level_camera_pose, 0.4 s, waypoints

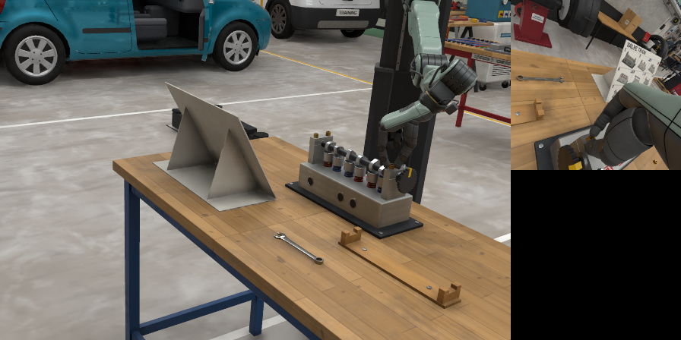R 389 501 1470, 0 100 -1, -97 0 23, 0, tips 19 44 149, 22 70 150, 8 55 76, -13 52 67. Base. Camera 1549, 2 35 94, 100 -7 0
R597625617500600499403500523000t500500500i500500500m500500500r500500500 B500500500

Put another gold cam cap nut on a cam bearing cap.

R597626617500600500410500543000t505518494i503483494m500499500 B501500500
